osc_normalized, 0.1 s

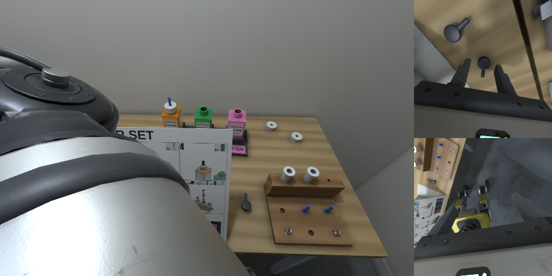R 276 -170 404, 0 0 -100, 0 -100 0, 110. L -92 540 40, 0 0 -100, -13 99 0, 48. Base. Head 52 49. Camera 89 61 536, 41 52 -75, 78 -62 0

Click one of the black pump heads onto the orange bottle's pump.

[0.000, 0.000, 0.000, 0.000, 0.000, 0.000, -1.00, -0.002, 0.005, -0.011, -0.004, -0.005, -0.005, 0.13, 0.000, 0.000, 0.000, 0.000, 0.000]
